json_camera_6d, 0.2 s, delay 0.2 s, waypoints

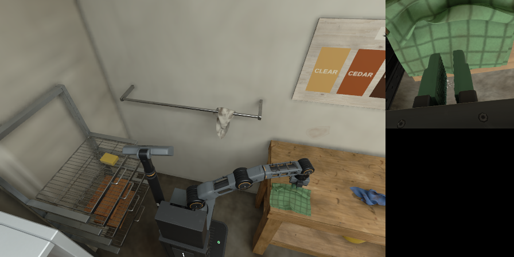R 616 342 1235, 6 72 69, 96 15 -24, 12. Camera 2147, -5 -72 -69
{"arm": {"position": [0.616, 0.342, 1.235], "rotation": [0.275, -0.674, 0.686, 0.960, 0.151, -0.236], "gripper": 0.012}}

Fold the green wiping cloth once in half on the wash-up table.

{"arm": {"position": [0.607, 0.396, 1.255], "rotation": [0.269, -0.675, 0.687, 0.961, 0.148, -0.232], "gripper": 0.050}}
